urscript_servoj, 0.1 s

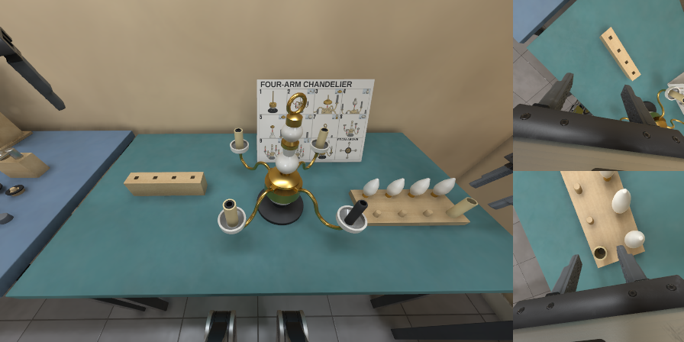R joints 104 77 -121 50 -55 88 66, 383 -585 125, 6 39 -92, 99 -15 0, 56. L joints 134 73 -99 113 -76 110 -101, 365 353 357, 20 8 -98, 64 -77 7, 76. Torso joints 363. Base. Head 0 46. Camera 121 0 478, 70 0 -72, 0 -100 0
servoj([1.8216, 1.3443, -2.1201, 0.8667, -0.9519, 1.5313, 1.1579]) # right
rq_move(126) # right
servoj([2.3421, 1.2806, -1.7222, 1.9642, -1.3319, 1.9209, -1.7562]) # left
rq_move(79) # left
set_torso([0.363])
set_base([0.000, 0.000, 0.0000])
set_head([-0.0014, 0.7998])

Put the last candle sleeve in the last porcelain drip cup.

servoj([1.7684, 1.3369, -2.1230, 0.8724, -0.9276, 1.4798, 1.1456]) # right
rq_move(156) # right
set_base([0.000, 0.000, 0.0001])
set_head([0.0007, 0.7969])
